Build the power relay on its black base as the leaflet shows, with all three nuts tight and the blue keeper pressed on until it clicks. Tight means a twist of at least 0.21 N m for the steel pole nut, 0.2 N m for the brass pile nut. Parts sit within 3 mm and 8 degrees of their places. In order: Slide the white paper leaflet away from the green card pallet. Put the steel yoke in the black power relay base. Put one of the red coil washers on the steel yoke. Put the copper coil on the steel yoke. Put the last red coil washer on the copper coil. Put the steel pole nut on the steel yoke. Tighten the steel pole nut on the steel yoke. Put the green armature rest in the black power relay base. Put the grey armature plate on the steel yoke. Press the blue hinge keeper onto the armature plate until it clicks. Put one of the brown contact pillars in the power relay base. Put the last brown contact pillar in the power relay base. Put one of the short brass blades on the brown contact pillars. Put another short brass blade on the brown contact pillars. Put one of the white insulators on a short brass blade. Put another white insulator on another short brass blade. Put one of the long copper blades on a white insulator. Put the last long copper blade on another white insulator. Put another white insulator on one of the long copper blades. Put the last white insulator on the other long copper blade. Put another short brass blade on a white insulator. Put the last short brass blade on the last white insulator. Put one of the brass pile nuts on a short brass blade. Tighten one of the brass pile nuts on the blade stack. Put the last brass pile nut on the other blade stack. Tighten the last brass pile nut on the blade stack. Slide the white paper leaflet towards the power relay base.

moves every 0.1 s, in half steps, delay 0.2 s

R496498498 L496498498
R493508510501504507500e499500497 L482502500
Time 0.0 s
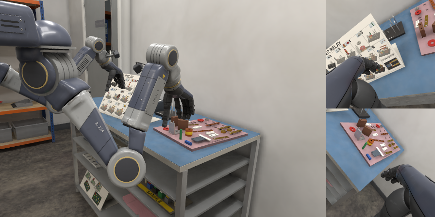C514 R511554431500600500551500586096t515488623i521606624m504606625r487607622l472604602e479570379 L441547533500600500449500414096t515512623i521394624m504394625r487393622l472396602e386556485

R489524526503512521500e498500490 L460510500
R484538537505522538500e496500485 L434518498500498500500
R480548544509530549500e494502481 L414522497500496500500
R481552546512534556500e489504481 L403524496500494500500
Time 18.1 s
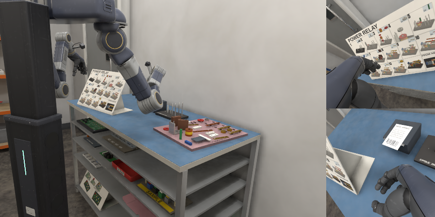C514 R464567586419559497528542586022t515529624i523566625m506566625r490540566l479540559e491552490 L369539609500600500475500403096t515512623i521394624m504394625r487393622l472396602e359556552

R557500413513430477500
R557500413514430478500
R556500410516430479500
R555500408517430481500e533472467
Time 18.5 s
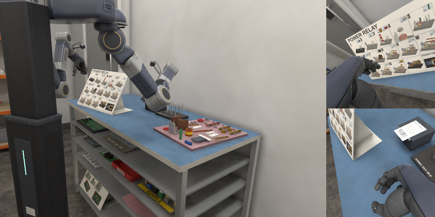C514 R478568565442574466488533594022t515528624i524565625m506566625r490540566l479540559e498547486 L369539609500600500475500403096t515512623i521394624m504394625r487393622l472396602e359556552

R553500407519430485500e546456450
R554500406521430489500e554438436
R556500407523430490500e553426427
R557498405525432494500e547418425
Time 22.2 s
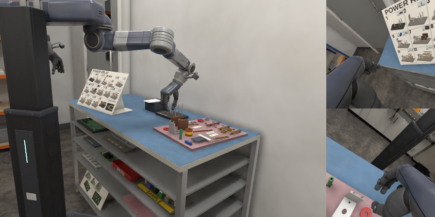C514 R512570529500600499418500443022t515528624i524565625m506566625r490540566l479540559e500490486 L327539627501600500492500400096t515512623i521394624m504394625r487393622l472396602e328556568

hold
hold
hold
hold
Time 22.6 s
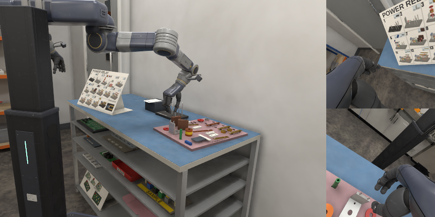C514 R513571528500600500417500444022t515528624i524565625m506566625r490540566l479540559e500490486 L329539626500600500492500400096t515512623i521394624m504394625r487393622l472396602e329556568

hold
hold
hold
R500514492
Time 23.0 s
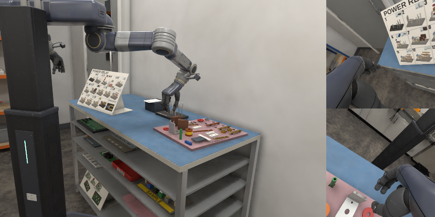C514 R513571528500600500417500444022t515528624i524565625m506566625r490540566l479540559e500490486 L329539626500600500492500400096t515512623i521394624m504394625r487393622l472396602e329556568

R502528485
R505538479
R505544479
R504548483e501524507
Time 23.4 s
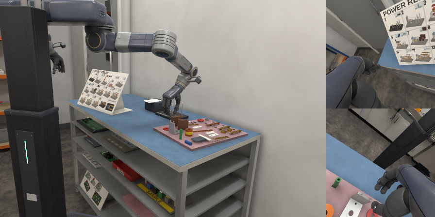C514 R514577525500600500417500444022t515528624i524565625m506566625r490540566l479540559e500494485 L329539627500600500492500400096t515512623i521394624m504394625r487393622l472396602e329556568

R502548490
R499540496501498499500
R497530500
R499514499
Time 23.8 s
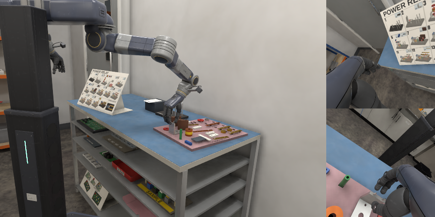C514 R515587523500600500418500443022t515528624i524565625m506566625r490540566l479540559e500499487 L329539627500600500492500400096t515512623i521394624m504394625r487393622l472396602e329555567

hold
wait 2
R497498500
Rt500504500i500496500m500496500
hold
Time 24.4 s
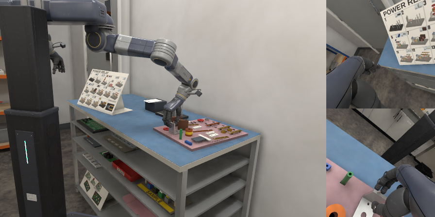C514 R515589523500600500418500443022t515528624i524565625m506566625r490540566l479540559e500501487 L329539627500600500492500400096t515512623i521394624m504394625r487393622l472396602e329555568

Rt500504500i500495500m500495500
Rt500504500i500495500m500495500
R497498497i500495500m500495500
Rt500503500i500495500m500495500
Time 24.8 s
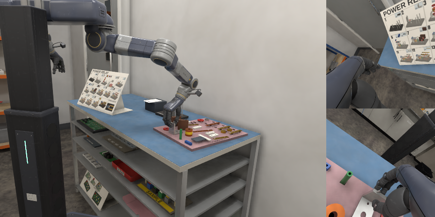C514 R515589523500600500418500443011t515533624i524559625m506559625r490540566l479540559e500501487 L329539627500600500492500400096t515512623i521394624m504394625r487393622l472396602e329555568

Rt500503500i500495500m500495500
R497496500t500504500i500498500m500495500
Ri500501500m500497500
Rt500503499i499497499m500499499
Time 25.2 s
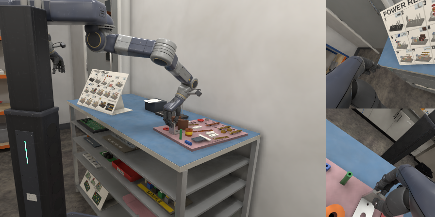C514 R515589523500600500418500443005t515535624i524555626m506555626r490540566l479540559e500501487 L329539627500600500492500400096t515512623i521394624m504394625r487393622l472396602e329555568

Rt500508497i499494498m500497497r500500498l500500498
Rt501513495i498492497m500494496r500500497
Rt501513495m500493496l501500497
Rt501514495m499493497r500500497
R497498497i499493498r500500497l501501498
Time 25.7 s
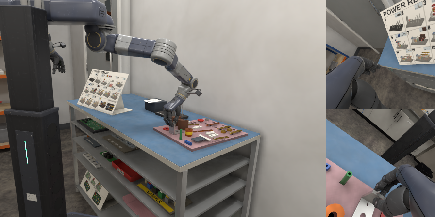C514 R515589524500600500418500443003t515537624i524554625m506554625r490540563l479540558e500501487 L329539627500600500492500400096t515512623i521394624m504394625r487393622l472396602e329555568

R496496496t501513496l500500498
Rr500500497l500500498
hold
Rm500494497r500501497l500501498
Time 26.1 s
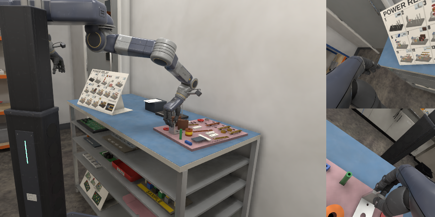C514 R514589523500600500418500443002t515536624i524554626m506554625r490540560l479540555e500501486 L329539627500600500492500400096t515512623i521394624m504394625r487393622l472396602e329555568

hold
R499494499
R499474499500502500500r500501498l500501498
R497448500500506500500e502470493
R497424503500512500500e499456484
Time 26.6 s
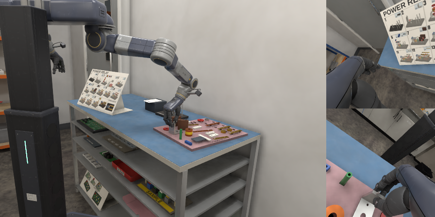C514 R515588523500600500418500443003t515536624i524554625m506554625r490541558l478541553e500499486 L329539627500600500492500400096t515512623i521394624m504394625r487393622l472396602e329555568

R496408504501518499500t502514495r500502499e495454480 Le501502504
R494404508501522499500e494442484
R495406515500526500500e496430498
R494410529500528500500e498440510
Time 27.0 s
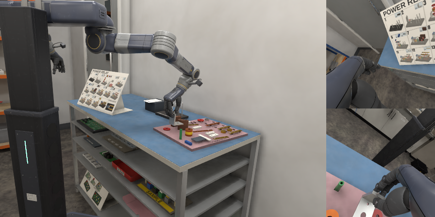C514 R514571524501600500412501452003t515536624i524553625m506554625r490543556l478542551e499488482 L329539627500600500492500400096t515512623i521394624m504394625r487393622l472396602e329556568

R492414545500528500500e498440518
R492430562500528500500e503452533
R491448576501530499500e508474539
R489468589501532499500e512496543
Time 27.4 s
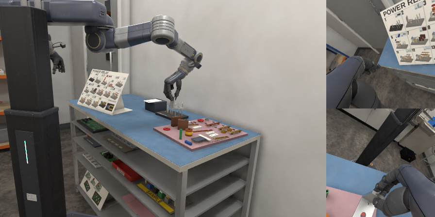C514 R513552532501600500404501472002t515536624i524553625m506554625r490543556l478542551e499475486 L329539627500600500492500400096t515512623i521394624m504394625r487393622l472396602e329556568

R489484594501532499500e515512546
R489494594501534499500
R490498593501534499500
R489498592501534499500e511514550
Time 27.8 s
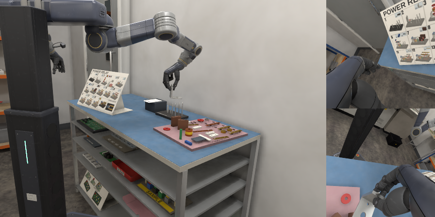C514 R512546553502600500400502496002t515536624i524553625m506554625r490543556l478542551e502476496 L329539627500600500492500400096t515512623i521394624m504394625r487393622l472396602e329556568

R486498591501534499500m500495498e506506548
R483498591501534499500e505506550
R485498593501534499500e503506554
R486496594500532497500e502518552
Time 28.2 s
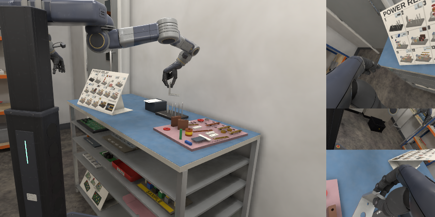C514 R510547574502600499403502523003t515536624i524553625m506554625r490543556l478542551e504479507 L329539627500600500492500400096t515512623i521394624m504394625r487393622l472396602e329556568

R489494594500532497500e501522554
R489496594503532497500
R488498593503530497500
R486504591500530497500e490512566
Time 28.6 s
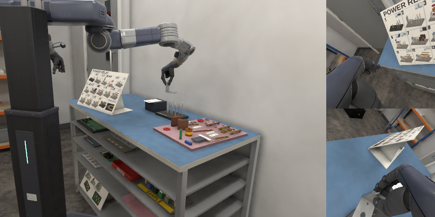C514 R508546596502600498411503546003t515536624i524553626m506554625r490543556l478542551e504483519 L329539627500600500492500400096t515512623i521394624m504394625r487393622l472396602e329556568

R488514590500528497500e484508569
R491534582500526497500e483522567
R494552568501524499500e483534556
R495568545501522499500e488538541
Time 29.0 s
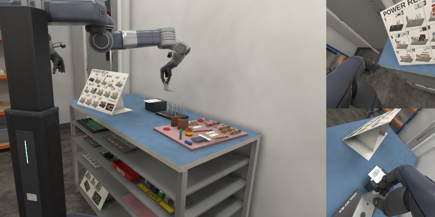C514 R506549617502600497424503565003t515536624i524553626m506554625r490543556l478542551e501486534 L329539627500600500492500400096t515512623i521394624m504394625r487393622l472396602e329556568

R496574525500518497500e489540521
R495562510500510497500e492536515
R496542501501504499500e494524508
R496518498
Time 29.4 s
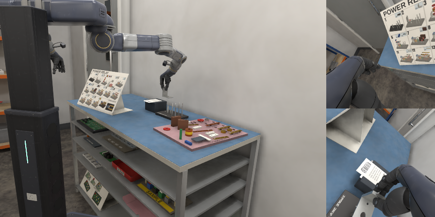C514 R505565626502600496435504576003t515536624i524553626m506554625r490543556l478542551e499494540 L329539627500600500492500400096t515512623i521394624m504394625r487393622l472396602e329556568

hold
hold
R499496499500500497500
R499500499502502496500
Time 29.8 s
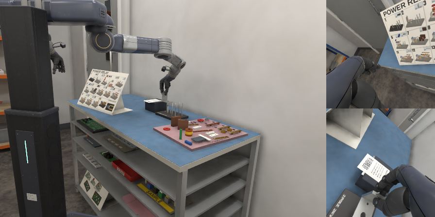C514 R505569627502600497435504576003t515536624i524553626m506554625r490543556l478542551e499496540 L329539627500600500492500400096t515512623i521394624m504394625r487393622l472396602e329556568

R497504500503504497500
R497504500503504497500
R497504500502504496500
R496506498
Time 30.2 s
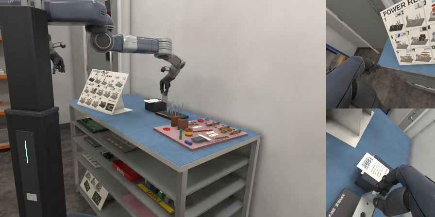C514 R505570627504600498437504578003t515536624i524553626m506554625r490543556l478542551e499496539 L329539627500600500492500400096t515512623i521394624m504394625r487393622l472396602e329556568

R496506498
R496508498
R497508500
R497508500t503514495
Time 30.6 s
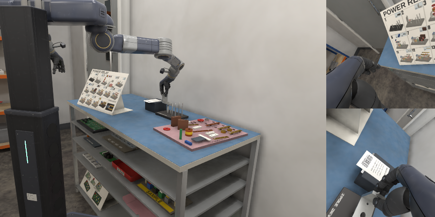C514 R505572627505600498438505578003t515536624i524553626m506554625r490543556l478542551e499497539 L329539627500600500492500400096t515512623i521394624m504394625r487393622l472396602e329556568

R496506498
R497506497
R497508497
R497508497
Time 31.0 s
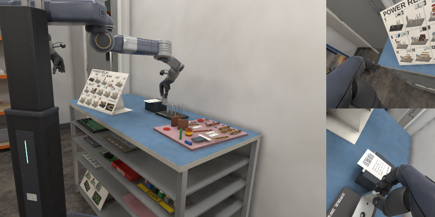C514 R505575627505600498438505578003t516536624i524554626m506554625r490543556l478542551e499499540 L329539627500600500492500400096t515512623i521394624m504394625r487393622l472396602e329556568

R499506499
R499506499
R496508498
R496508498
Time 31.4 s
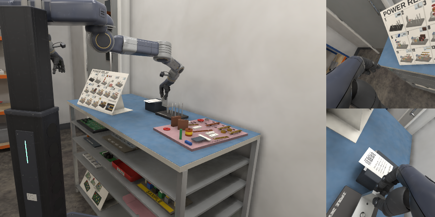C514 R505577627505600498438505578003t516536624i524554626m506554625r490543556l478542551e498500540 L329539627500600500492500400096t515512623i521394624m504394625r487393622l472396602e329556568

R497508497
R499508499
R499508499
R499508499
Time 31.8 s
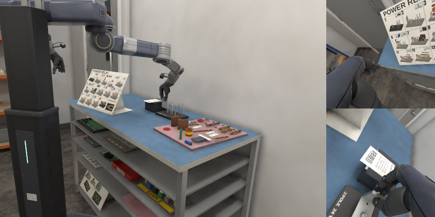C514 R505580627505600498438505578003t516536624i524554626m506554625r490543556l478542551e498502541 L329539627500600500492500400096t515512623i521394624m504394625r487393622l472396602e329556568

R499508499
R497508497
R497506497
R497506497e496500504
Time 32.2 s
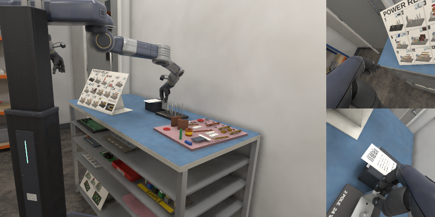C514 R505582628505600498438505578003t516536624i524554626m506554625r490543556l478542551e497504542 L329539627500600500492500400096t515512623i521394624m504394625r487393622l472396602e329556568

R497506497e496500504
R497506497e496506504
R497508497e495508507
R497508497e495506510
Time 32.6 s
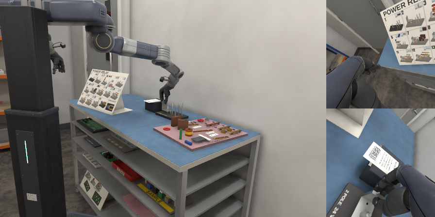C514 R505585627505600498438505578003t516536624i524554626m506554625r490543556l478542551e497505542 L329539627500600500492500400096t515512623i521394624m504394625r487393622l472396602e329556568

R497506497
R497506497
R497508497
hold
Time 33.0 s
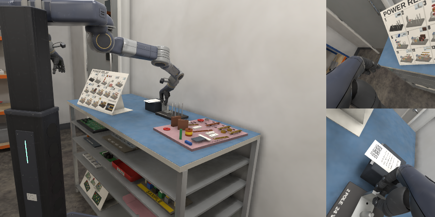C514 R505587627505600498438505578003t516536624i524554626m506554625r490543556l478542551e496506543 L329539627500600500492500400096t515512623i521394624m504394625r487393622l472396602e329556568

R497496497
hold
hold
hold
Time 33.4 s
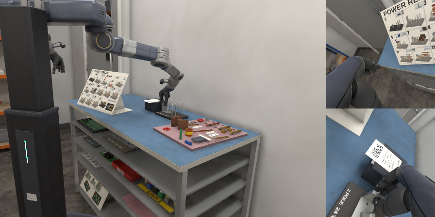C514 R505588627505600498438505578002t516537624i524554626m506554625r490543556l478542551e496507543 L329539627500600500492500400096t515512623i521394624m504394625r487393622l472396602e329556568

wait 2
R499496499t501511496i498494498m500496498
Rt500504498i499498499m500499499
Rt500499500i500501500m500501500
Rt500498500i500502500m500502500
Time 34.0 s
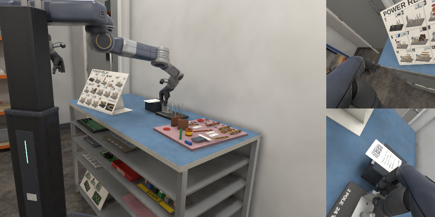C514 R505588627505600498438505578004t516536624i524554626m507555625r490543556l478542551e496507543 L329539627500600500492500400096t515512623i521394624m504394625r487393622l472396602e329556568

Rt500497500i500503500m500503500
Rt500496500i500504500m500504500
Rt500493500i500510500m500509500r500499502l500500502
Rt499495500i500508500r500498506l500499503
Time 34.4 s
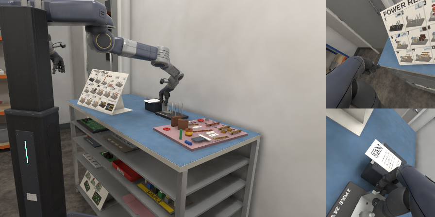C514 R505587627505600498438505578009t516533624i524557626m507558625r490543556l478542551e496506543 L329539627500600500492500400096t515512623i521394624m504394625r487393622l472396602e329556568

Rr500498504l501498506
Rr500498507
R496494498l500500503
R496474498r500499505l500500502
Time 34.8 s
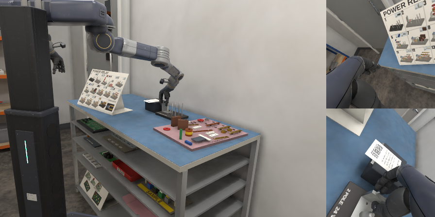C514 R505587627505600498438505578022t515528624i524565626m507565625r490540562l479540557e496506543 L329539627500600500492500400096t515512623i521394624m504394625r487393622l472396602e329556568

R499452496500502500500l500500502
R506432489501510501500l501499502
R519424480501520501500e523448463
R546434458500528500500e523446449
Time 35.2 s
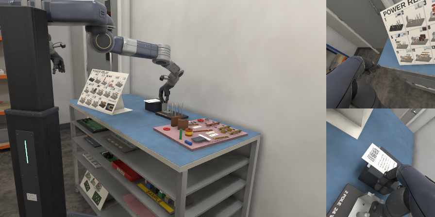C514 R506578627505600498441504580022t515528624i524565626m507565625r490540566l479540559e499501539 L329539627500600500492500400096t515512623i521394624m504394625r487393622l472396602e329556568

R569452439501534501500e523462436
R582472433501540501500e518476434
R585488430500542503500e513486437
R585496427501544501500e508492438
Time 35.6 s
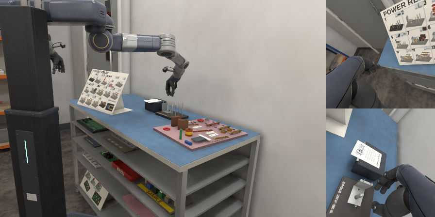C514 R520568615504600498463503593022t515528624i524565626m507565625r490540566l479539559e503491525 L329539627500600500492500400096t515512623i521394624m504394625r487393622l472396602e329556568

R585498424501546501500e505492441
R582496424501548501500e501486445
R583496424500548500500e499484455
R581500426500546500500e499492463
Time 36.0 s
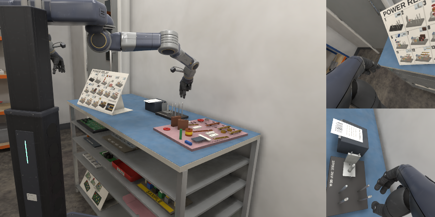C514 R541567596501600498503502600022t515528624i524565626m507565625r490540566l479539559e505489511 L329539627500600500492500400096t515512623i521394624m504394625r487393622l472396602e329556568

R579506430501544499500e499500469
R572528434501542499500e501516480
R562550443503538500500e499528490
R544564459501530499500
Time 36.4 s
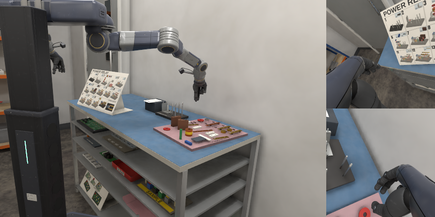C514 R559572581500600499536501593022t515528624i524565626m507565625r490540566l479539559e504489503 L329539627500600500492500400096t515512623i521394624m504394625r487393622l472396602e329556568

R526566478500524500500
R509554492500516500500e497544508
R500536494500510497500
R497516497
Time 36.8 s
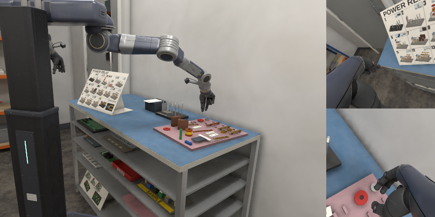C514 R564584577499600499549501587022t515528624i524565626m507565625r490540566l479539559e504498504 L329539627500600500492500400096t515512623i521394624m504394625r487393622l472396602e329556568

hold
R497498500500500500500
hold
hold
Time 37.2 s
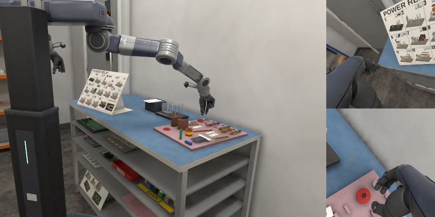C514 R564587577500600499551500586022t515528624i524565626m507565625r490540566l479539559e504500504 L329539627500600500492500400096t515512623i521394624m504394625r487393622l472396602e329556568

R493498498500522500500t500495501i500505500m500505500
R490498498497546500500t500487501i500513500m500513500
R489498500497550500500t500487500
R492496500500542500500
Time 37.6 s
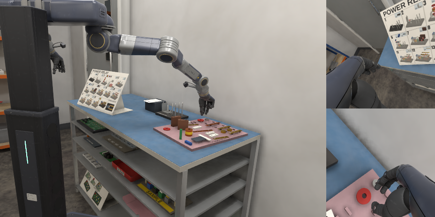C514 R563587577500600498569502573037t515521625i524573626m507573625r490540566l479539559e505493508 L329539627500600500492500400096t515512623i521394624m504394625r487393622l472396602e329556568

R493496498500536500500e495462551
R494498497500534500500t500499500e496486522
R494500497499538501500e498498518
R493498498499546501500e496496528
